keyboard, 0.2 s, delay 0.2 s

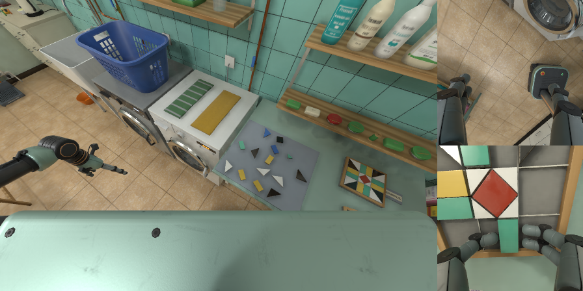R 753 786 -33, 0 100 0, 32 0 95, 35, tips 0 -27 130, 12 26 131, -12 26 131. L -511 643 228, 0 100 0, 100 0 0, 126, tips 0 75 145, 12 -74 147, -12 -74 147. Base. Camera 801, 0 87 50, 100 0 0

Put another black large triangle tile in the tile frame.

R> r6 x1
